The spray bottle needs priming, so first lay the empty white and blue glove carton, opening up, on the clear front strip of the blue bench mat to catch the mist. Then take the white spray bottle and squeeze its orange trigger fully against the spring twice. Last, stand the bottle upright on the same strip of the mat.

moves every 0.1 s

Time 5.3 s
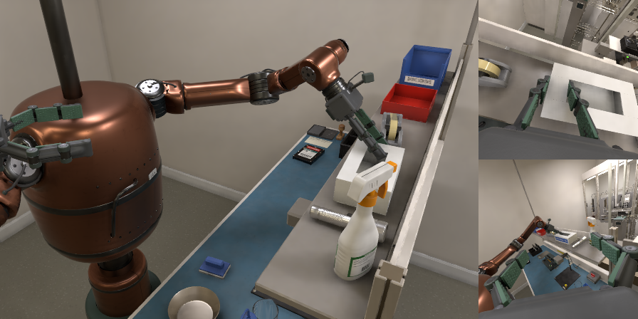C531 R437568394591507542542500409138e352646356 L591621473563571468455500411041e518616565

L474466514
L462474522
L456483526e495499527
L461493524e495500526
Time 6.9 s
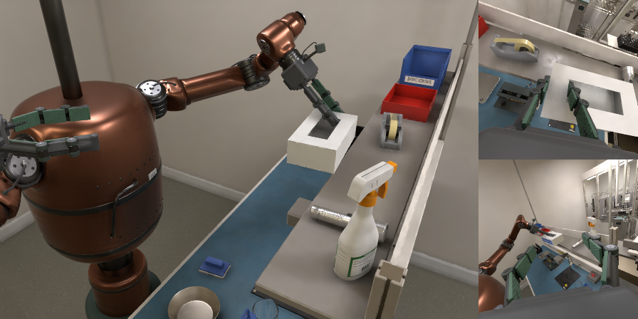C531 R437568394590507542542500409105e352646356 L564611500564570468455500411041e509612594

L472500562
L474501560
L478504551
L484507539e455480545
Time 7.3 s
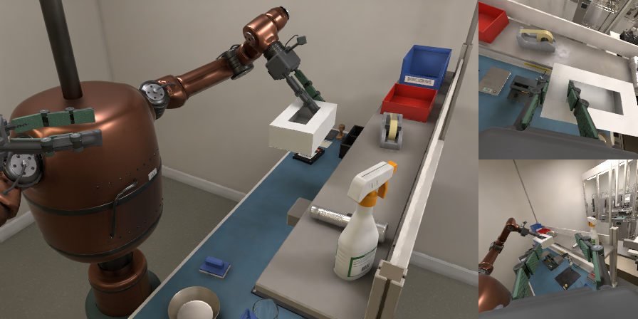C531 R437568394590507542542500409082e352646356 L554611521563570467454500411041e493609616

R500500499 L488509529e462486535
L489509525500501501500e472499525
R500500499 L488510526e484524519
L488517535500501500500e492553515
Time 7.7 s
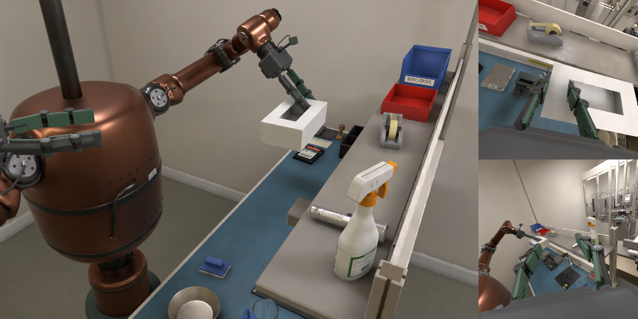C531 R437568393590507542542500409082e352646356 L550614530562570466453500412041e482608626

Re499500500 L488525544e491568513
R508502499499500501500 L489533550
R518506496499500503500 L489540550e472568517
R532512492498500505500 L491547547
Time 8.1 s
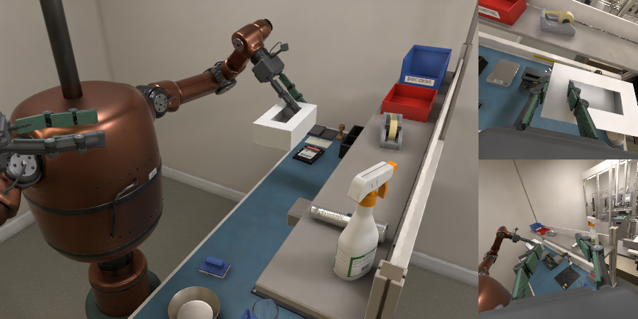C531 R438568393590508542542500409082e353645356 L546622544563570465452499412041e477634631

R545517489497501506500 L494553542502500501500
R554522487496501507500e521489496 L498557536
R558524485496501508500e526488496 L502560531
R558524485497500509500 L504563527
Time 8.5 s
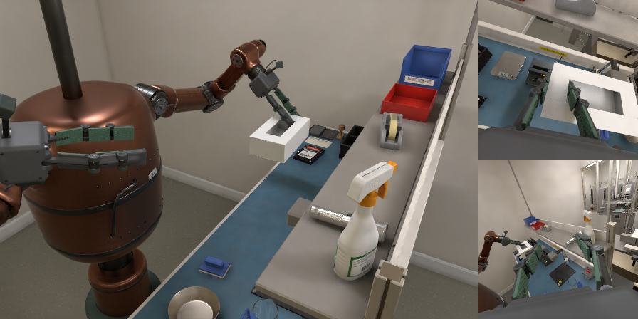C531 R454574390589516542542500409082e360641355 L544641559562570466452500412041e463656634

R557524485497501509500 L505564525500500500500
R558524485496501508500 L504566525
R559523485496501508500 L503566525500501500500
R560523485496501508500 L503565525
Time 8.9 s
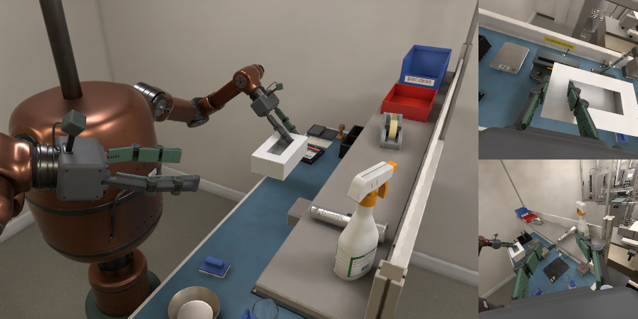C531 R475583385587528541542500409082e371636354 L545664568562570466452500412041e447672633

R559523485496501508500 L504564524
R559524486496501508500e545488506 L505564523
R559525485496501508500e548489509 L505564522
R560525486496501509500e547487511 L506563524500500500500
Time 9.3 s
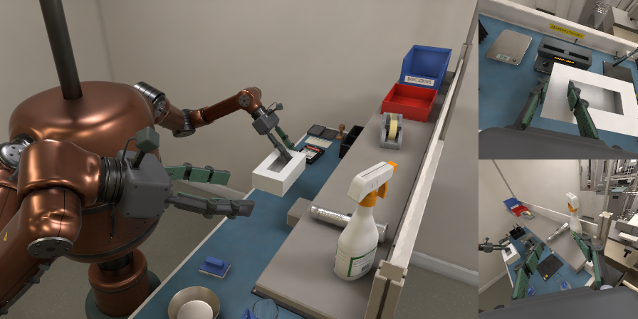C531 R498592380583540539543501410082e387631356 L547689577562571465451500413041e433682629

R559525486496501509500 L506562525
R557524488496502508500 L505561524e478521484
R555524490496502507500 L503559521500501500500
R554525495497502506500 L502553515
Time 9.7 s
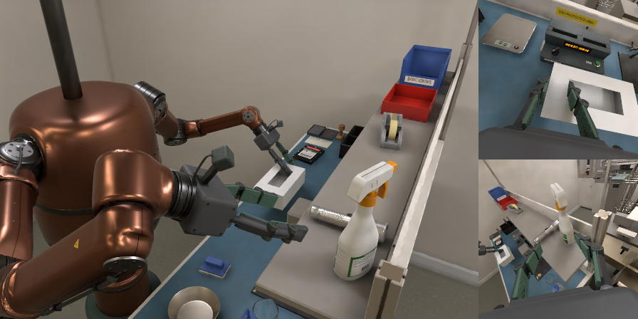C531 R519601376578550537542501409082e403625361 L549711586561571465450500413041e425689624

R553527501497501505500 L500545510500500500500
R544524506 L499534505
R532519508 L498526502
R517511506 L498515501
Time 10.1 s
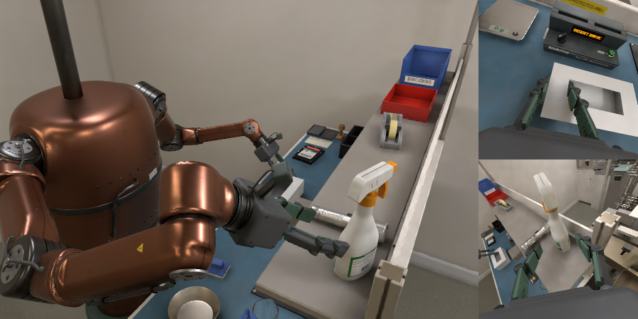C531 R535610377576555536542501409082e415623368 L549725588561571464450500413041e422693620

R507505503 L498507500
L499502500
hold
hold
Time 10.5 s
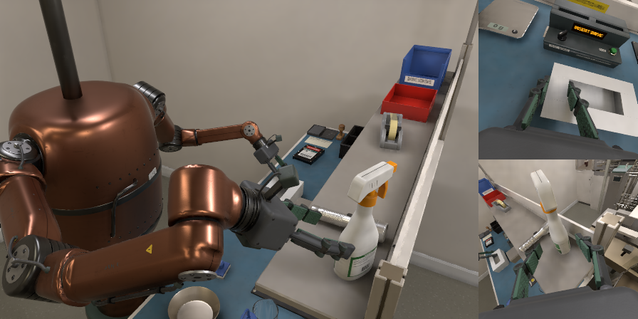C531 R537611378576554535542500409082e416623369 L549727588562570465450500413041e422694620

hold
hold
R504502501 L499502500500500501533
R508504502
R513508505
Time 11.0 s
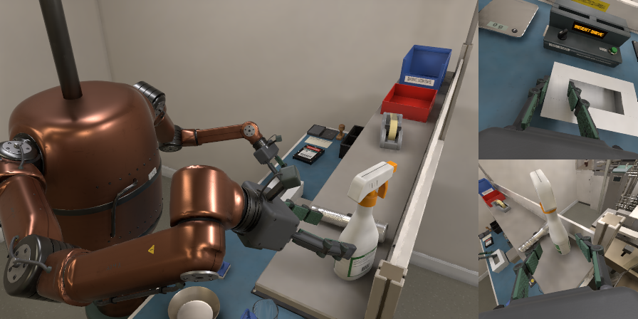C531 R538612378576554535542500409082e417623369 L548727588561571465450500413046e422694620

R516510507500501500500 L499498501
R520513508 L493491504
R522515509 L486482508e488495506
R524517510 L478469514
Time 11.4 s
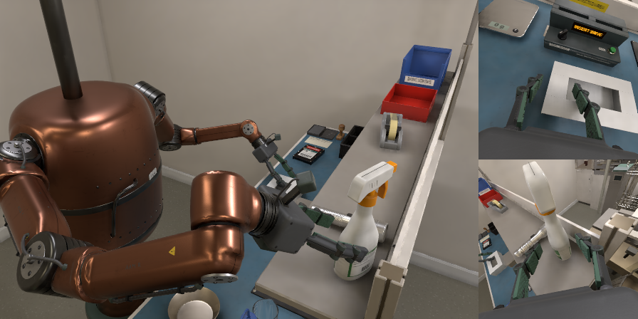C531 R543615380576554535541500409082e421624372 L547726589561571465450500413074e420693621

R523517510500501500500 L475457517
R521516509 L477448515
R519512508 L482445510
R515510506 L489452505
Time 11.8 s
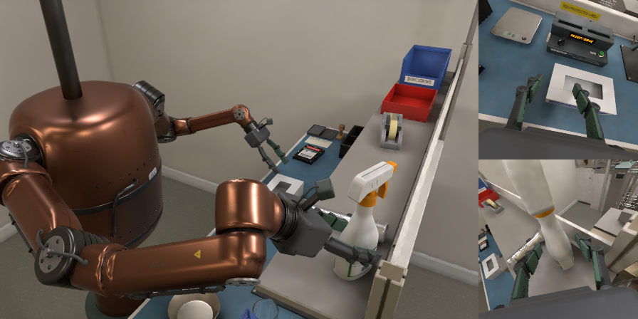C531 R552622384576555534540501409082e426625377 L538708594561571465451500413074e414686627

R512508503 L494464503
L497480501
L499491500
hold
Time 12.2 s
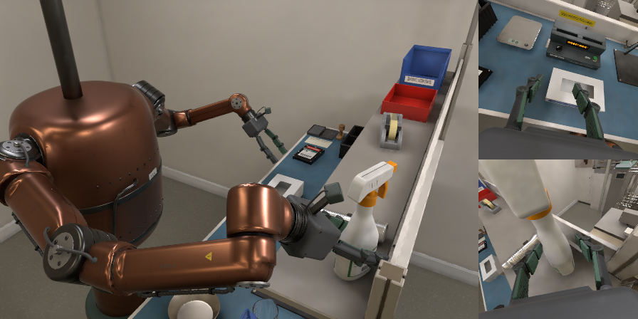C531 R555624385577555534540501408082e428625378 L537699595561571465450500413074e415681631

L500499500
hold
R500500500500500500460
R500500500500500500460
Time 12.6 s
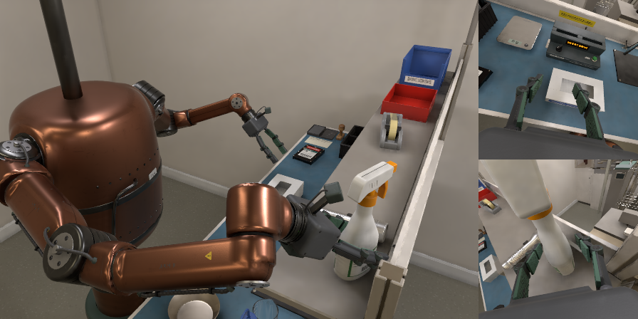C531 R555624385577555534540501408078e428625378 L537699595561571465450500413074e415681631

R499500500500500500460
R499499501500500500462
hold
R500500500
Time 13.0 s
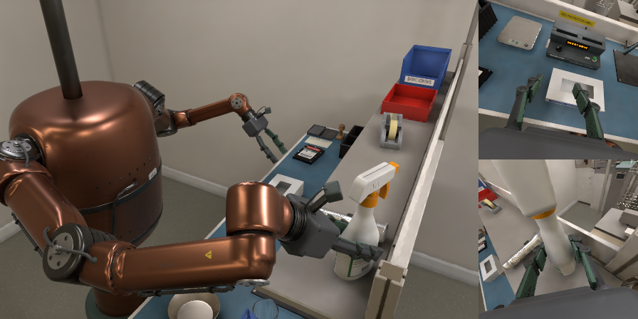C531 R555624386577555534540500408052e428625378 L537699595561571465450500413074e415681631

hold
hold
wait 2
R499489498
R497478500
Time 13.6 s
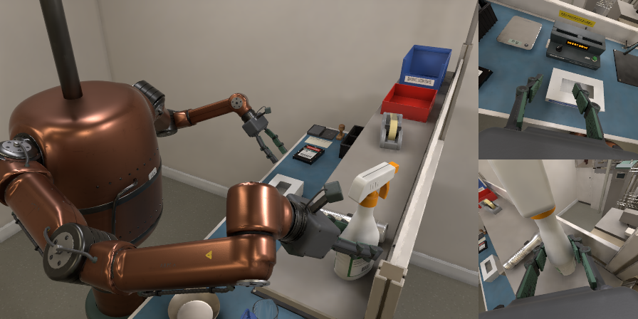C531 R555624386576555534540501408051e428625379 L537699595561571465450500413074e415681631

R486467507
R472464518
R459473525e473509479
R454484527500500499500 Le500504497
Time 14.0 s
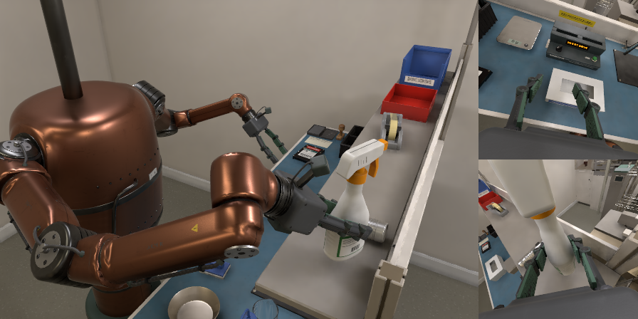C531 R548613390577555533539500408051e424622374 L537699595561571465450500413074e415681631

R460493523
R471495517501499500500
R483496511
hold
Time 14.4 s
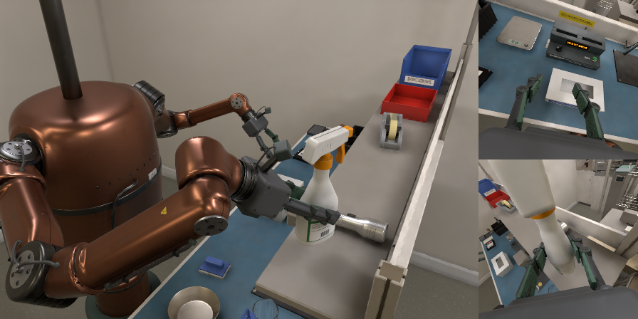C531 R536611396577554533539500408051e416627369 L537699595561571465450500413074e415682630

hold
hold
hold
hold
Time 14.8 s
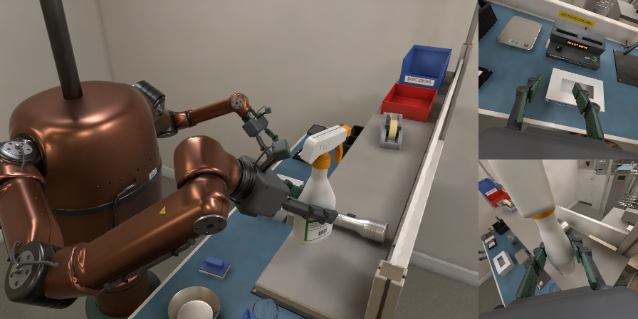C531 R536611397577554534540501408051e416627369 L537699595561571465450500413074e415682630

R499497501
R498496501
hold
hold
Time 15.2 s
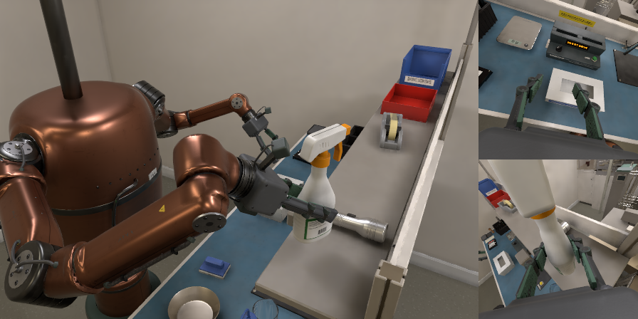C531 R536611397577554534540500408051e416627369 L537699595561571465450500413074e415682630

hold
hold
R494500509499500501500 L500500500500500499516
R487502519498499502500
R478504534497498503500
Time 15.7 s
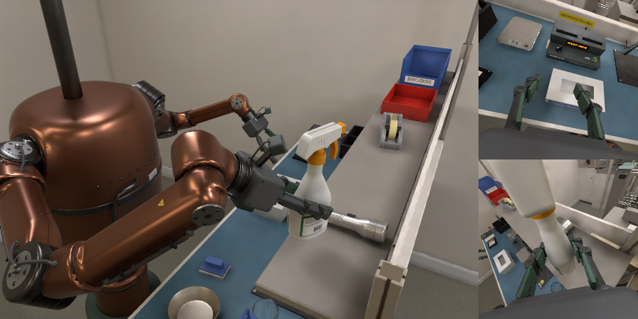C531 R533612401576556533540500408051e415627368 L537699595562571465450500413083e415683630

R472505544496497505500 L499499501
R469506551495497506500
R467507554495497506500
R466508556495496506500
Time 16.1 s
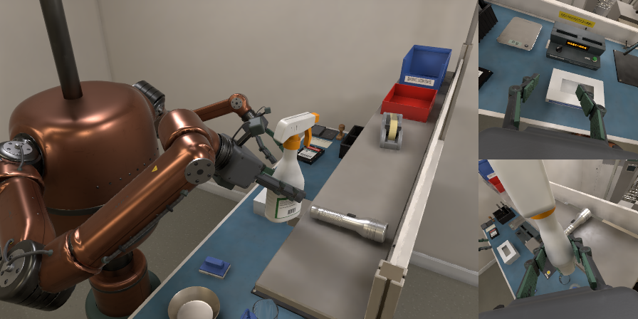C531 R523614418572562532543497410051e413625367 L537699595562570465450500413090e415683630

R465508556495496506500
R466510556495496507500
R468512555495496507500e515493509
R470516555495496507500e517493511
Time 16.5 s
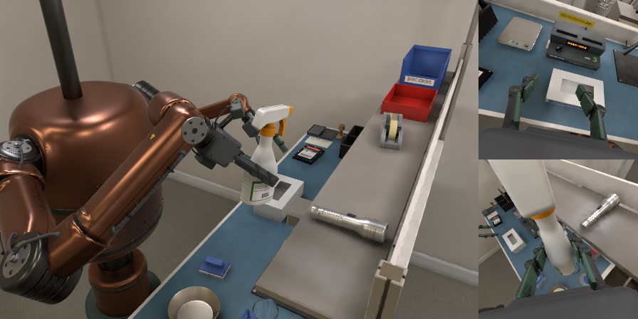C531 R511619438565569530547494412051e415622368 L537699595562570465450500413090e415683630

R472519555495496507500e520495513
R474523555495497507500
R475529554495497507500
R479532552494496506500
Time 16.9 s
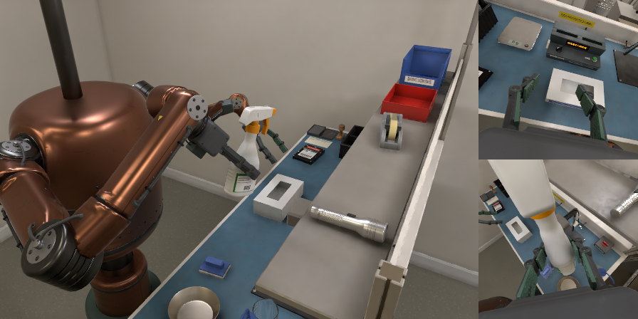C531 R501628457558576528551492414051e423620373 L537699595562570465450500413090e415683630

R482535549494496507500
R487538546494496507500
R491541544495496507500 L498499499499500501500
R494545543495496506500 L493498495496500501500
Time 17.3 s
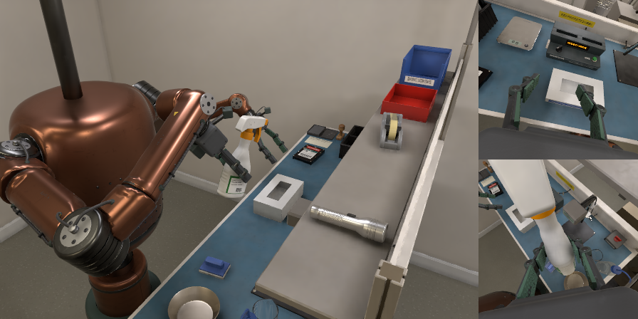C531 R497642473550583524555490417051e432620382 L537699595561571464450500413090e415683630

R495549541495497506500 L486497489493501502500
R498551538495497506500 L476495481488501503500
R500551535495497506500 L469492474484501505500
R501552534495497506500 L463491470480501506500
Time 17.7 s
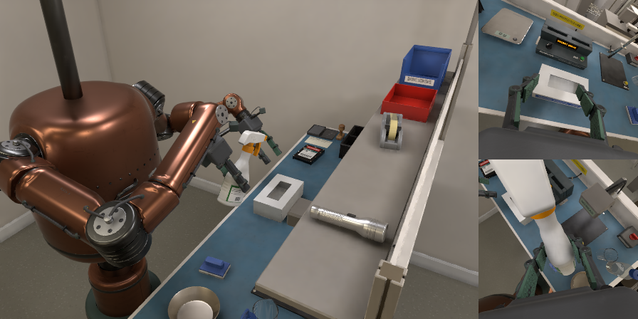C531 R497661487543588520559489420051e441625393 L529697588558567454450485415090e410685628

R501553535495497506500 L461491467479502506500
R500553536495497505500 L460491467479502506500
R499552536496497505500e516524536 L460491468479502506500
R498552535496497505500 L461491469479502506500
